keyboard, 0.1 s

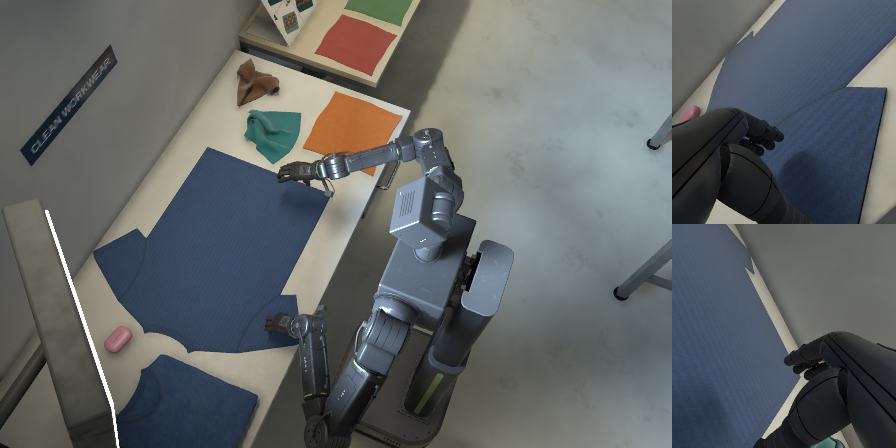R -88 1725 1122, -26 93 26, -96 -27 -1, 81, tips 13 -10 103, 18 89 104, 3 90 105, -11 90 102, -24 88 86. L -99 1789 633, 0 100 0, 88 0 -48, 81, tips 13 10 103, 18 -89 104, 3 -90 105, -11 -90 102, -24 -88 86. Base. Camera 2641, 3 87 49, 100 -3 0

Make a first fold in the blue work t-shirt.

R> d13 f9 w2 k3 e4 l2
